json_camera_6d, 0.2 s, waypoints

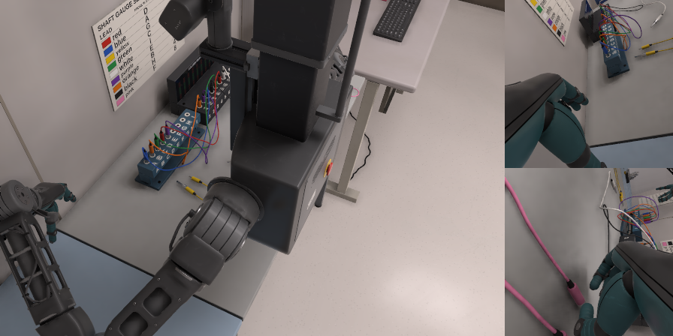R 117 -388 1830, -58 32 75, -42 67 -61, 12, tips 18 28 106, 17 66 108, 6 44 74, -10 40 66. L -457 118 1096, -3 65 76, -10 75 -65, 96, tips 15 12 123, 21 -106 124, 4 -106 125, -13 -107 122. Base. Camera 1148, 3 -65 -76
{"right": {"position": [0.117, -0.388, 1.830], "rotation": [0.700, 0.666, 0.256, -0.416, 0.673, -0.612], "gripper": 0.012, "thumb": [0.018, 0.028, 0.106], "index": [0.017, 0.066, 0.108], "middle": [0.006, 0.044, 0.074], "ring": [-0.010, 0.040, 0.066]}, "left": {"position": [-0.457, 0.118, 1.096], "rotation": [0.995, 0.094, -0.037, -0.095, 0.750, -0.654], "gripper": 0.096, "thumb": [0.015, 0.012, 0.123], "index": [0.021, -0.106, 0.124], "middle": [0.004, -0.106, 0.125], "ring": [-0.013, -0.107, 0.122]}, "base": [0.000, 0.000, 0.000]}

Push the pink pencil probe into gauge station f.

{"right": {"position": [0.116, -0.375, 1.844], "rotation": [0.703, 0.662, 0.260, -0.409, 0.675, -0.614], "gripper": 0.012, "thumb": [0.019, 0.027, 0.107], "index": [0.018, 0.067, 0.107], "middle": [0.006, 0.044, 0.074], "ring": [-0.010, 0.041, 0.066]}, "left": {"position": [-0.457, 0.118, 1.096], "rotation": [0.995, 0.095, -0.037, -0.095, 0.750, -0.654], "gripper": 0.096, "thumb": [0.015, 0.012, 0.123], "index": [0.021, -0.106, 0.124], "middle": [0.004, -0.106, 0.125], "ring": [-0.013, -0.107, 0.122]}, "base": [-0.001, 0.000, 0.000]}
